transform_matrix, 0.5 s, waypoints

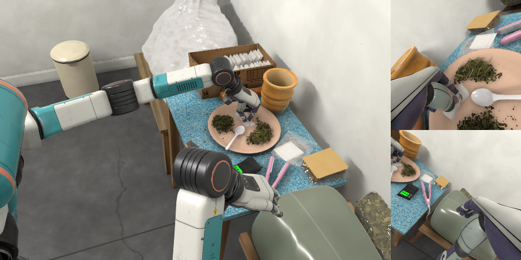R 623 -171 920, 0 0 -100, 100 0 0, 93, tips 15 -10 122, 21 103 119, 4 105 123, -13 105 119, -28 101 98. L 835 239 738, -4 1 -100, -98 21 4, 0, tips 17 -48 121, 16 -61 122, 6 -38 83, -8 -28 64, -17 -31 56. Camera 412 -453 1506, 22 65 -72, 95 -31 1
right matrix: 0.000 1.000 -0.001 0.623 1.000 0.000 0.000 -0.171 0.000 -0.001 -1.000 0.920; gripper: 0.093; thumb: 0.015 -0.010 0.122; index: 0.021 0.103 0.119; middle: 0.004 0.105 0.123; ring: -0.013 0.105 0.119; little: -0.028 0.101 0.098
left matrix: -0.211 -0.977 -0.041 0.835 -0.977 0.211 0.009 0.239 0.000 0.042 -0.999 0.738; gripper: 0.000; thumb: 0.017 -0.048 0.121; index: 0.016 -0.061 0.122; middle: 0.006 -0.038 0.083; ring: -0.008 -0.028 0.064; little: -0.017 -0.031 0.056

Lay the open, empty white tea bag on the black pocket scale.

right matrix: 0.000 1.000 -0.001 0.623 1.000 0.000 0.000 -0.171 0.000 -0.001 -1.000 0.919
left matrix: -0.212 -0.976 -0.044 0.835 -0.977 0.211 0.010 0.239 -0.001 0.045 -0.999 0.735; gripper: 0.001; thumb: 0.022 -0.086 0.093; index: 0.023 -0.025 0.103; middle: 0.006 -0.036 0.080; ring: -0.008 -0.028 0.063; little: -0.017 -0.031 0.058
